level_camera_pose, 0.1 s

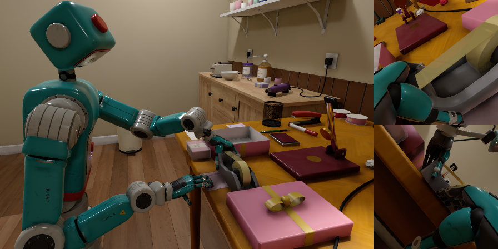R 25 378 528, 65 70 31, 64 -72 29, 63, tips 10 -8 81, 14 71 81, 3 72 82, -8 71 80, -19 69 68. L 113 332 587, 11 87 -49, -97 0 -23, 52, tips 9 0 83, 13 -62 83, 2 -62 83, -9 -62 80, -18 -55 72. Camera 354, -1 33 94, 100 2 0
R506594382565570531564428529063t500500500i500500500m500500500r500500500l500500500 L528583397511587451403500477052t500500500i500500500m500500500r500500500l500500500

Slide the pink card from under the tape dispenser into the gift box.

R503595381564570530564429529055i500495502m500493501r500499500 L528583397511586451403499477038t502457491i500528495m501517497r501508500
